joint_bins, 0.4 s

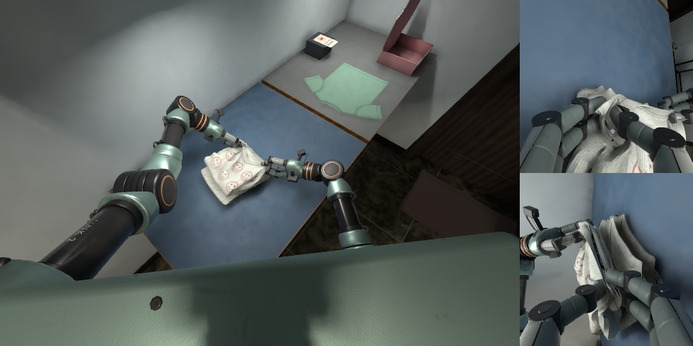R joints -4 4 94 72 -64 96, 499 -67 850, 44 83 -34, -10 -33 -94, 0, tips 0 -6 142, 12 7 145, -12 9 146. L joints 45 -5 38 41 -88 50, 606 24 844, -10 -70 -71, -62 -51 59, 0, tips 0 8 143, 12 -7 145, -12 -9 145. Torso joints 732. Base. Camera 119 -8 1476, 49 -5 -87, -11 -99 0

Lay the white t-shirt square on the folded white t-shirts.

128 127 131 126 127 131 18 128 106 138 128 146 135 128 145 135 128 128 129 128 128 128 0 128 128 128 128 128 128 128 128 128 128 128 128 128
